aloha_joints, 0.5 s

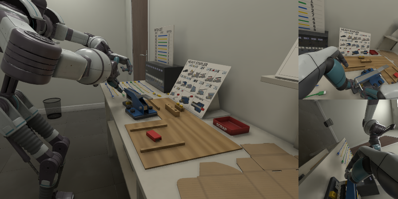R joints 87 60 -90 131 75 -20 -52, 511 -13 104, 47 39 -80, -31 91 26, 0, tips 21 46 153, 24 70 155, 9 56 78. L joints 92 69 -90 142 22 -47 121, 545 83 191, 11 -69 -71, -99 -16 0, 34, tips 21 -20 153, 21 -95 154, 9 -55 93. Torso joints 467. Camera 533 -1143 385, 14 95 -30, 99 -14 0
[1.607, 1.203, -1.564, 2.485, 0.380, -0.827, 2.113, 0.29, 0.021, -0.020, 0.153, 0.021, -0.095, 0.154, 0.009, -0.055, 0.093, 1.517, 1.046, -1.576, 2.285, 1.316, -0.352, -0.903, 0.00, 0.021, 0.046, 0.153, 0.024, 0.070, 0.155, 0.009, 0.056, 0.078, 0.467]

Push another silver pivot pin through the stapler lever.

[1.607, 1.204, -1.564, 2.486, 0.379, -0.826, 2.113, 0.29, 0.021, -0.020, 0.153, 0.021, -0.096, 0.154, 0.009, -0.055, 0.093, 1.514, 1.040, -1.573, 2.285, 1.302, -0.355, -0.890, 0.00, 0.022, 0.054, 0.151, 0.025, 0.063, 0.152, 0.009, 0.056, 0.079, 0.467]
